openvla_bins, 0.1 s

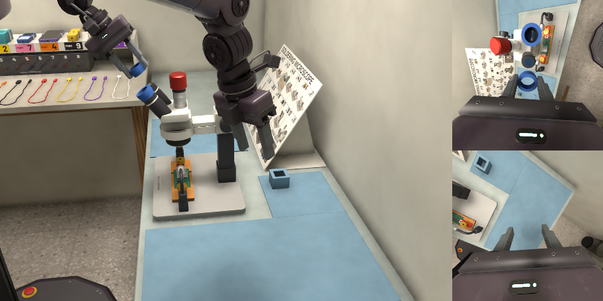R 57 -5 802, 26 82 50, 66 23 -72, 60. L -227 -208 1041, 57 69 45, -82 54 20, 39. Base. Camera 655, -1 -87 -49

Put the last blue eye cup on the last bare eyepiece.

128 128 128 128 128 128 139 131 133 125 128 128 128 51 128 128 128
